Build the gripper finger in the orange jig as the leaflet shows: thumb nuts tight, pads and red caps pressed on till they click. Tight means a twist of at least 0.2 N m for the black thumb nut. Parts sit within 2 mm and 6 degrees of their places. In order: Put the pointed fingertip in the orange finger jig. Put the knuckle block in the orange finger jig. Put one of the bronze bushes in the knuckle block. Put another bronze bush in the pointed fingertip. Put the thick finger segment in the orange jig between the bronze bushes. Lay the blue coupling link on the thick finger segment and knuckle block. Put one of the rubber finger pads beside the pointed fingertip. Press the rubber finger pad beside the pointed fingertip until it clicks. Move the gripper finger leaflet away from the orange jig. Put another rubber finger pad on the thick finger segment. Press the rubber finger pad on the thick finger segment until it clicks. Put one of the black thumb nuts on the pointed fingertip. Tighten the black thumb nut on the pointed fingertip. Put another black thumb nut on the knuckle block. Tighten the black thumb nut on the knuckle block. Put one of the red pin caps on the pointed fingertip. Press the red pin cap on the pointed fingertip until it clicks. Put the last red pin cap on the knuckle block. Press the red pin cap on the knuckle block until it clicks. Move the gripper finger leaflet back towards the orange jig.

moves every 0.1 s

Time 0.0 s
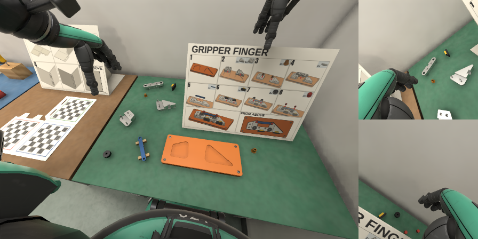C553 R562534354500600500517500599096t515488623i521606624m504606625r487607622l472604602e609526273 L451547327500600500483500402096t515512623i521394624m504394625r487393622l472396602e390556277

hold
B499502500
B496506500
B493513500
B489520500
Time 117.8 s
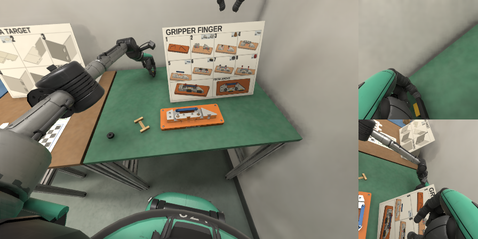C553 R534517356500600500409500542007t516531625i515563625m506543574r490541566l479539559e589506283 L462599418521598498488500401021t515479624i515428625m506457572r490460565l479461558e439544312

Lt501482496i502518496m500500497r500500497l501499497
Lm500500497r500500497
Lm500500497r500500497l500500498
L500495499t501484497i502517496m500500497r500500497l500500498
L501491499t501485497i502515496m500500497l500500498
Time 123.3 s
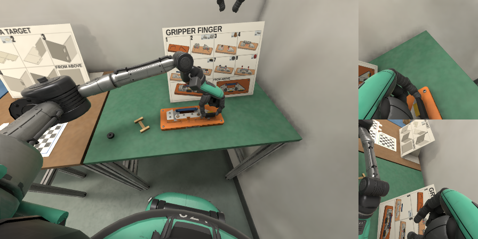C553 R534517357500600500409500542007t516531625i515563625m506543574r490541566l479539559e589507283 L532590329503598479401501489022t515479624i515429625m506455563r490457556l478458551e428550308

hold
hold
hold
L501500500
hold
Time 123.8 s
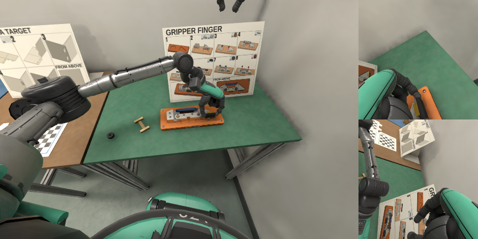C553 R534517357500600500409500542007t516531625i515563625m506543574r490541566l479539559e589507283 L532590329503598479401501489022t515479624i515429625m506455563r490457556l478458551e428550308

L500501500
hold
L499501501
L499501501
L500502500
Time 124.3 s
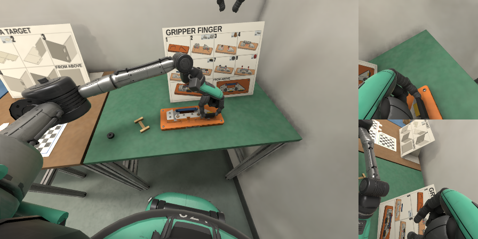C553 R534517357500600500409500542007t516531625i515563625m506543574r490541566l479539559e589507283 L531591329503598479401501489022t515479624i515429625m506455563r490457556l478458551e428550308

L501502499
L501502499
hold
hold
hold
Lt500494499i500505499
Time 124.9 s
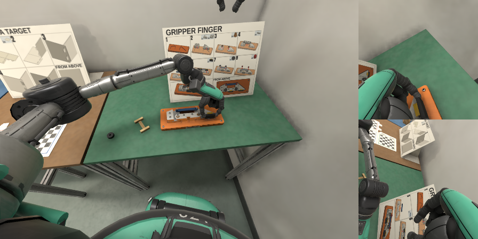C553 R534517357500600500409500542007t516531625i515563625m506543574r490541566l479539559e589507283 L532592329503598479401501489022t515479624i515429625m506455563r490457556l478458551e428551308

Lt501500500i500501500
Lt500501500i500499500
Lt500502500i500498500
Lt500502500
Lt500503500i500497500
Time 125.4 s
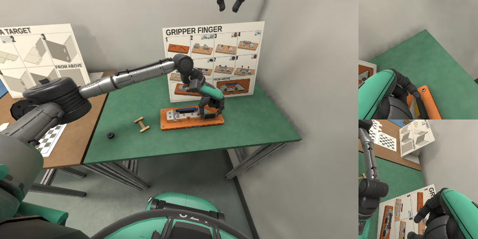C553 R534517357500600500409500542007t516531625i515563625m506543574r490541566l479539559e589507283 L532592329503598479401501489025t515481624i515426626m506455563r490457556l478458551e428551308

Lt500503500i500496500m500501504r500500503l501502502
Lm500501506r500501504l501503503
Lm500500506r500502507l501502506
Lm500500506
L500497500m500500506r500500503l500500503
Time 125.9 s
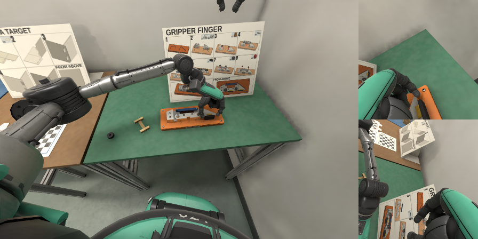C553 R534517357500600500409500542007t516531625i515563625m506543574r490541566l479539559e589507283 L532592329503598479401501489030t515484624i515422626m506456570r490459562l479461556e428551308

L500494500r500500502l500500502
L500491499r500500502l500500502
L500490499
L500492500r500500502l500500501
L500496500r500501501
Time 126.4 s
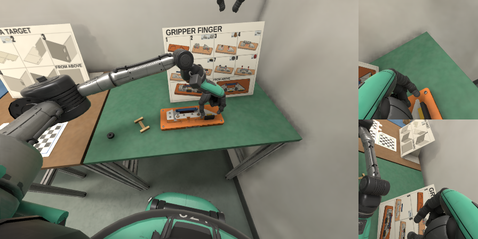C553 R534517357500600500409500542007t516531625i515563625m506543574r490541566l479539559e589507283 L532588329503598479401501489030t515484624i515422626m506456574r490459565l479461559e428549309

hold
hold
L500500500503500500500t500495500i500505500
L500500501506500501500
L499500501508500501500t500495500i500506500
L499501501507500501500t500496500i500506500
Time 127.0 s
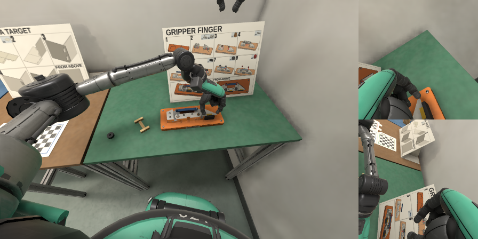C553 R534517357500600500409500542007t516531625i515563625m506543574r490541566l479539559e589507283 L532588330502599486401501489023t515480624i515427626m506456574r490460566l479461559e427548309

L500501501507500501500t500496500i500506500
L500501501507500501500t500496500i500506500
L500501501508500501500t500496500i500506500e497493501
L500501501507500501500t500496500i500506500
L500502500505500501500t500496500i501506500
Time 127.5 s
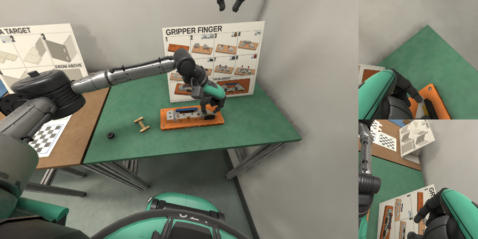C553 R534517357500600500409500542007t516531625i515563625m506543574r490541566l479539559e589507283 L531589331500600498401500489013t515474624i515436626m506456574r490460566l479461559e426546309

L499504500t500495500i501506500
L499504500t500495500i501506500
L500504500t500495500i500505500
L500504499t500495500
L500504499t500495500
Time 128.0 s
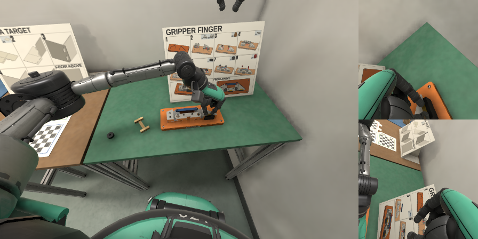C553 R534517356500600500409500542007t516531625i515563625m506543574r490541566l479539559e589506283 L531591331500600500401500489002t515467625i516444626m506456574r490460566l479461559e426547309

L500504500t500494500
L500505500t500492497i501509497m500500499r500500499
L500507500m500500498r500499498l500500498
L501508500m500500497r500500497
Lt500501501i500498500m500500501r500500501l500500501
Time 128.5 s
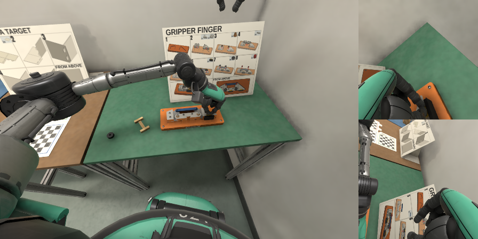C553 R534517357500600500409500542007t516531625i515563625m506543574r490541566l479539559e589507283 L532591331501600500401501489000t515460623i517448625m506456572r490460564l478461558e426547309

L497506499t500506502i499491501
L497504499t500511502i498485500
L498501499t500515502
L499497499t500518503i499494500
L498493500t500516502i500500501
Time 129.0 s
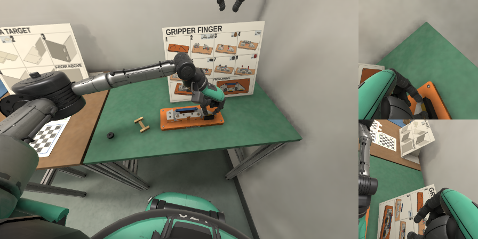C553 R534517356500600500409500542007t516531625i515563625m506543574r490541566l479539559e589506282 L531591331500600500401500489011t515471624i515434625m506456574r490460566l478461560e426547308

L499488500t500502500
L500488499t500496500i500502500
L501493499
Lt500497500
hold
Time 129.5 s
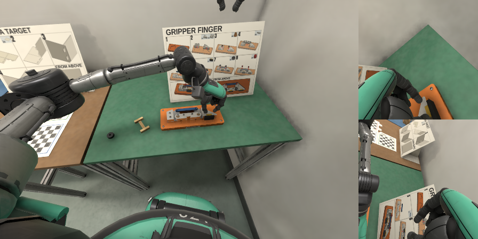C553 R534517356500600500409500542007t516531625i515563625m506543574r490541566l479539559e589506283 L531587331500600500401500489010t515471625i515436625m506456574r490460566l478461560e426546309

hold
L500499500
R500495499e499496499 L500495500e501500498
R500489498e498490498 L500489500e502500495
R499481498501500500500e496482496 L500482499e503496493
R499477498e494478496 L500478498e503492492
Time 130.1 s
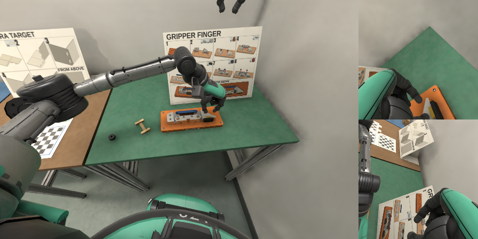C552 R534516357500600500409500542007t516531625i515563625m506543574r490541566l479539559e589507283 L532587332500600500401500489010t515471625i515436625m506456574r490460566l478461560e427549309

R499472498e491474496 L500473499501500500500e504488492
R500473499e491474496 L499473500e504485492
R500475500e492475496 L500475500e504483493
R500478501e493476497 L500478500e503483493
R500478500e493476497 L500478500e503482493
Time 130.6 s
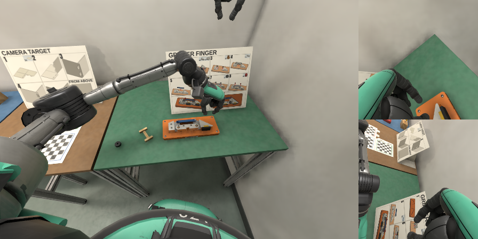C550 R535516362500600501409500542007t516531625i515563625m506543574r490541566l479539559e585506286 L533586337500600501401500489010t515471625i515436625m506456574r490460566l478461560e430554310

R501478500e494476497 L500478500e503482493
R500478500e494476497 L500478499e503482494
R500479500e493476497 L500478499e503482494
R500479500e494477498 L500479500e503483495
R500480501e495479498 L500480501e503483495
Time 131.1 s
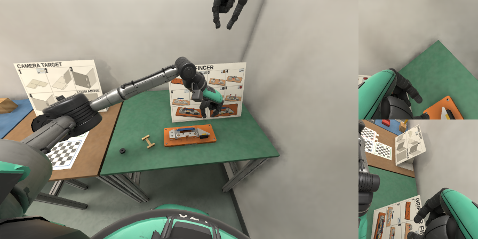C547 R536517366500600500409500542007t516531625i515563625m506543574r490541566l479539559e583506288 L533587340500600501401500489010t515471625i515436625m506456574r490460566l478461560e432557311

R500480501e494478498 L500480500e503483495
R500481501e495478498 L500480500e503484495
R500480500e495478498 L500480500e504485495
R500481500e496479499 L500481500499500500500e504485495
R500481500e496480499 L500481500e504485495
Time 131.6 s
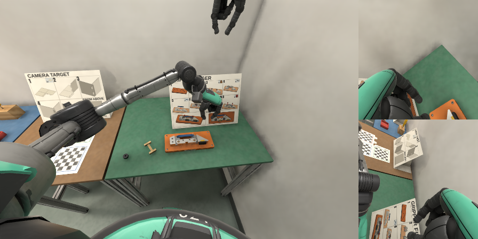C546 R536518368500600500409500542007t516531625i515563625m506543574r490541566l479539559e581507289 L534589343500600500401500489010t515471625i515436625m506456574r490460566l478461560e435560311

R500485501e498482499 L500485500e504488494
R500490501e501487500 L500490500e503493494
R500497500499500500500e501494500 Le503499495
hold
hold
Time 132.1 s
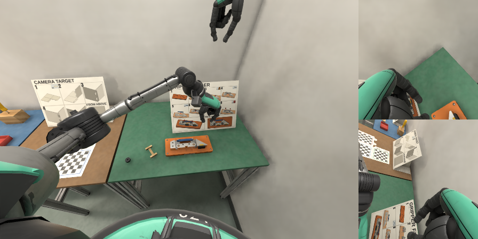C545 R537522370500600500409500542007t516531625i515563625m506543574r490541566l479539559e581509291 L534592344500600500401500489010t515471625i515436625m506456574r490460566l478461560e436565310

hold
hold
R491498501
R482498503
R478499504501500500500
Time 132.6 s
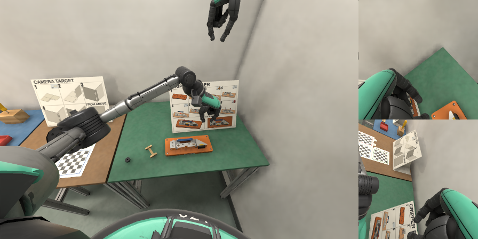C546 R534521370500600499409500542007t516531625i515563625m506543574r490541566l479539559e578508291 L534592344500600500401500489010t515471625i515436625m506456574r490460566l478461560e436564310

R480499504
R482500503
R482500503
R482500503
R481499502
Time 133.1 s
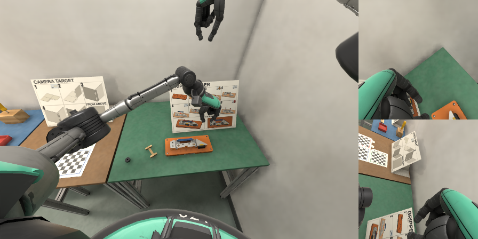C546 R524522372500600500409500542007t516531625i515563625m506543574r490541566l479539559e570507293 L534592344500600500401500489010t515471625i515436625m506456574r490460566l478461560e436564310

R480499502
R481499502
R488499502
R495499501
hold
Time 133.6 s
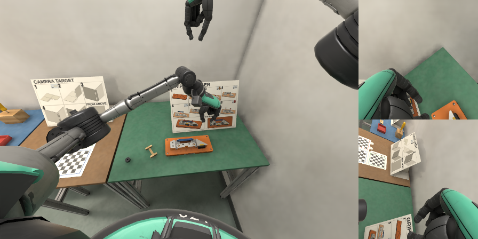C546 R517521373500600500409500542007t516531625i515563625m506543574r490541566l479539559e564506293 L534592344500600500401500489010t515471625i515436625m506456574r490460566l478461560e436564310

hold
hold
hold
B501500496
B504500486
